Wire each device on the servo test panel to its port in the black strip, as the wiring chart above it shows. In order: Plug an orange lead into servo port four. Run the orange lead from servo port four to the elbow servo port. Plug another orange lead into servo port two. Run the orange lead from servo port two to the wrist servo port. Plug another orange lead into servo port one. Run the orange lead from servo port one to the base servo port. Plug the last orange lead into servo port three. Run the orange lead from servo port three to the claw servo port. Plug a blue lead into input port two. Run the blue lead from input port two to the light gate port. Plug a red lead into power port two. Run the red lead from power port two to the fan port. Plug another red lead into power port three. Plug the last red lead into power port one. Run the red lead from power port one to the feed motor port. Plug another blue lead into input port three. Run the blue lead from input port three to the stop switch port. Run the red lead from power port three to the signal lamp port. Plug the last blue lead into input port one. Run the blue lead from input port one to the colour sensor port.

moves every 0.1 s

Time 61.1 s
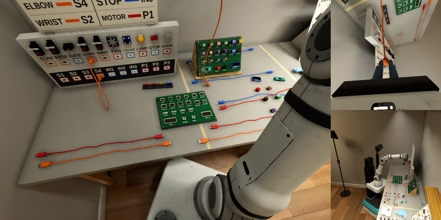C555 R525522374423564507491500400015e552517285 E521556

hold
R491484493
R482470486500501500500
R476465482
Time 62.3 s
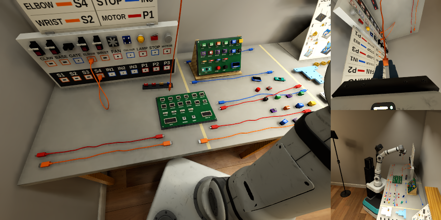C555 R493506352426566510487500401015e544512266 E521556

R457500467500502499500
R460500467500501499500
R462500468499501499500
R465501470499501499500
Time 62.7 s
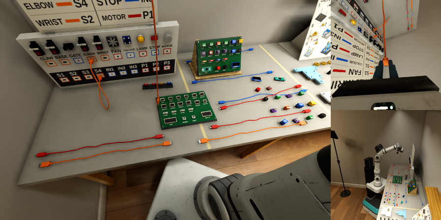C555 R476506339427568511485500401015e545511255 E521556

R468502472499502499500
R473507476
R478512480500501499500
R480519483
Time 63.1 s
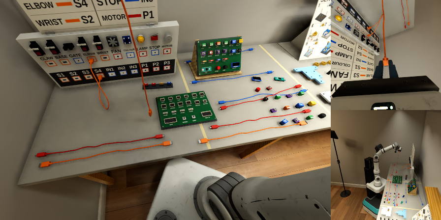C555 R465509328428569512483499401015e547512249 E521556

R481524484
R480530484500501499500
R478534485
R466530488499502499500
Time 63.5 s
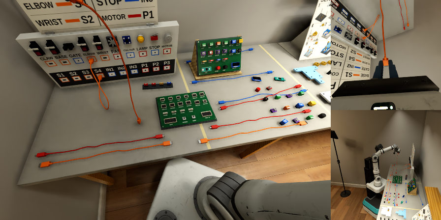C555 R456521322430570513482500402015e551512245 E521556

R453523492499503499500
R446521495499503498500
R446522495500504498500
R447524495500504498500
